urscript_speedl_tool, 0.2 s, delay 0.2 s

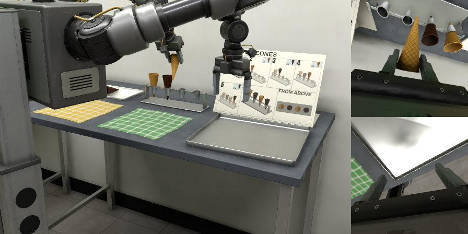R 185 335 1226, 0 100 0, 71 0 -70, 110. L 2 304 1681, 28 83 48, -89 4 45, 45. Base. Camera 1369, 0 32 95, 100 0 0

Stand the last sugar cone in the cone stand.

speedl(in_tool([0.000, 0.000, 0.000, 0.00, 0.00, 0.00]), a=5) # right
rq_move(0) # right
speedl(in_tool([0.017, -0.031, 0.031, 0.26, -0.54, 0.36]), a=5) # left
rq_move(153) # left
set_base([0.000, 0.000, 0.00])
